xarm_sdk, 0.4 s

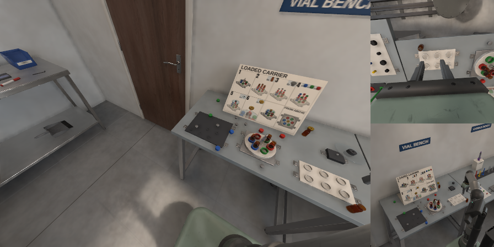R 402 -249 165, 0 0 -100, 0 100 0, 40. Base. Camera 2 190 557, 60 35 -72, 50 -86 0
arm.set_servo_cartesian([402.0, -249.3, 164.8, 179.9, 0.2, -179.9])
arm.set_gripper_position(306)
base.move(0.0, 0.0, 0.0)

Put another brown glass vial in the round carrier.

arm.set_servo_cartesian([387.1, -294.6, 90.1, 180.1, 0.2, -179.9])
base.move(0.0, -0.2, 0.0)
